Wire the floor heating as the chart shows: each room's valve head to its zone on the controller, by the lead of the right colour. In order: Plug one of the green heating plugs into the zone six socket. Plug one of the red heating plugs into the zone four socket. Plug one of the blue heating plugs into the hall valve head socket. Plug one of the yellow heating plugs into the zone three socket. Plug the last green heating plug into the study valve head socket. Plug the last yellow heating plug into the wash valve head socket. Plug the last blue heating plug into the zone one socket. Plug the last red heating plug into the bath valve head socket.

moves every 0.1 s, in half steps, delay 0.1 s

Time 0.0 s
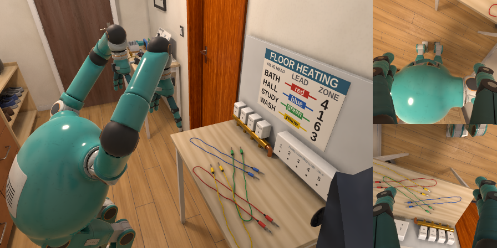C533 R478608428500600500433500574126t500425646i512574647m488574647e457587367 L432608478500600500567500426126t500575645i512426647m488426647e392585530

hold
R500496500 L500496500
R499486499e486482500 L499486499e504492499
R497474497e477464497 L497474497e501478499
R497462497501500499500e477452497 L499462499501500499500e496462496
R499454499e486450500 L499452499e493456493
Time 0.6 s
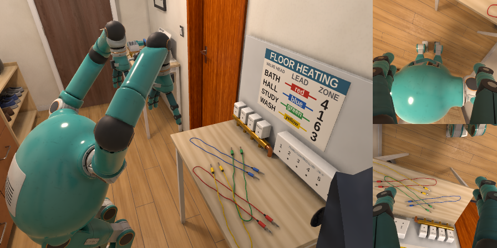C533 R478604428500600500433500574126t500425646i512574647m488574647e454583367 L432603478500600500567500426126t500575645i512426647m488426647e392582530

R499444499e487448504 L499444499e491452489
R499448499e492450503 L499450499e491454492
R497452500501500499500e492452500 L499454499501500499500e491454492
R499454499e492452497 L499454499e491456492
R499454499e489450497 L499454499e490454493
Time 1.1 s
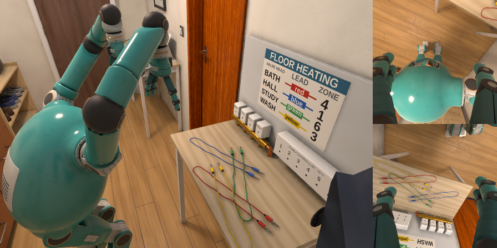C533 R477589428501600501433500574126t500425646i512574647m488574647e450569368 L432589477501600501567500426126t500575645i512426647m488426647e390570527

R499460499e490452496 L499460499e491458494
R499460499e490452496 L499462499e491460494
R499460499501500499500e489450494 L497458497e490458493
R499458499e489448494 L497458497501500499500e489456492
R499458499e490448496 L499458499e487458490
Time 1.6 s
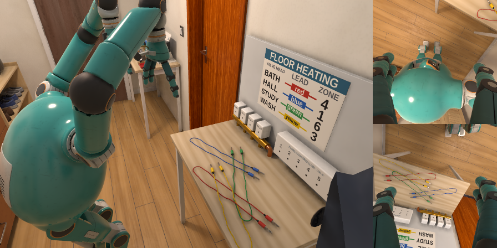C533 R477578427502600502433500574126t500425646i512574647m488574647e447555367 L431577477502600501567500426126t500575645i512426647m488426647e388558525

R499458499e489448497 L500458500e484458487
R500462500e490450499 L501460501e483458486
R503466503e494454500 L501466501e482462484
R504472504499500501500e497456503 L504472504499500501500e479466482
R507486507e497462506 L507486507497500503500e479474485
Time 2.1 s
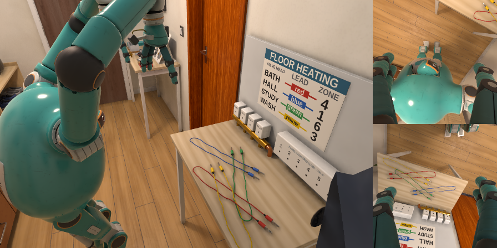C533 R477567427502600502433500574126t500425646i512574647m488574647e445542366 L431567477502600502567500426126t500575645i512426647m488426647e383546521

R511500508499500501500e503482508 L510500510497500503500
R509506506499500501500 L509506508
hold
R499494499
hold
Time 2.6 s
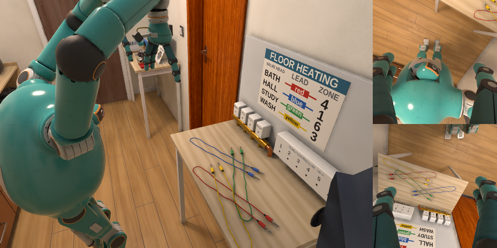C533 R479567429500600500433500574126t500425646i512574647m488574647e445537368 L433567479500600500567500426126t500575645i512426647m488426647e381544519

hold
L499498499
hold
hold
hold
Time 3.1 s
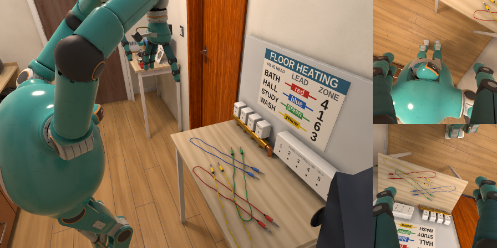C533 R479567429500600500433500574126t500425646i512574647m488574647e445537368 L433566478500600500567500426126t500575645i512426647m488426647e381543519

hold
hold
B505498499
B515494498
B528490497
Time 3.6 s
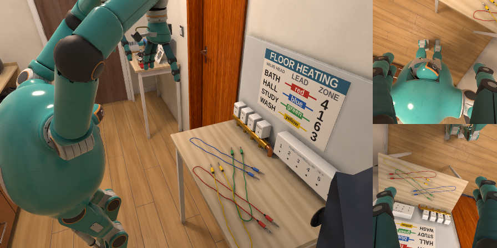C533 R479566429501600500433500574126t500425646i512574647m488574647e446537368 L433566478501600500567500426126t500575645i512426647m488426647e382543519

B540486496
B549482495
B555479494
B557478493
B557479493
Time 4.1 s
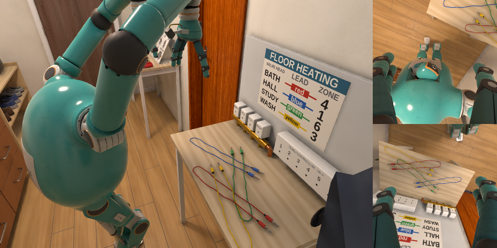C533 R504567437500600500434500575126t500425646i512574647m488574647e467537376 L459566487500600500566500425126t500575645i512426647m488426647e405543528

B555480494
B550481495
B542484496
B531489496
B519493497
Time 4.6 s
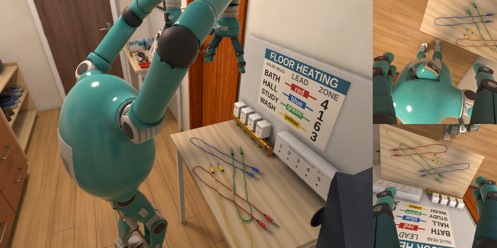C533 R532567445500600500436500577126t500425646i512574647m488574647e494537385 L488566496500600500564500423126t500575645i512426647m488426647e435543538

hold
hold
hold
hold
hold
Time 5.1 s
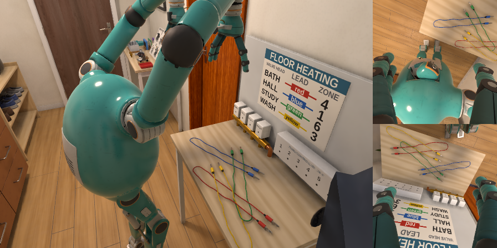C533 R533566445500600500436500577126t500425646i512574647m488574647e498537386 L489566496501600500564500423126t500575645i512426647m488426647e440543539

hold
hold
hold
hold
hold
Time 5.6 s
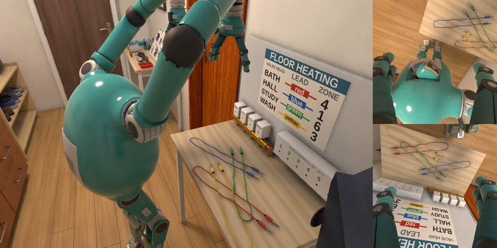C533 R534566445500600500436500577126t500425646i512574647m488574647e498537386 L490566496500600500564500423126t500575645i512426647m488426647e440543539

R497518497500498500500t500504500i500496500m500496500e513512484 L490502516e482494516
R490536496500496500500t500508503i500494502m500494502e524524470 L473502533e460486531
R484552496500494500500t500502500i500498500m500498500e523528466 L452498557e431478547
R482562496500492500500t500507499i500493499m500493499 L438496574e408474553
R482566493500492500500t500508498i500491499m500491499 L432498582e400476550
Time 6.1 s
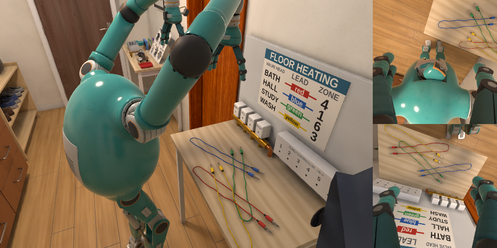C533 R531577444500600500433500574119t500431647i512568647m488568647e502542379 L481566508500600500564500423126t500575645i512426647m488426647e427539549

R482566490500492500500t500509499i500490499m500490499 L432500582e397480541
R484570487500492500500t500508500i500489500m500489500 L435502585e408500547
R486568489501492501500t500507500i500489500m500489500 L435496585e420514547
R486568492501492501500t500506500i500488500m500488500 L437500584e429522545
R483568492500492500500t500506500i500489500m500489500 L435500582e422516533
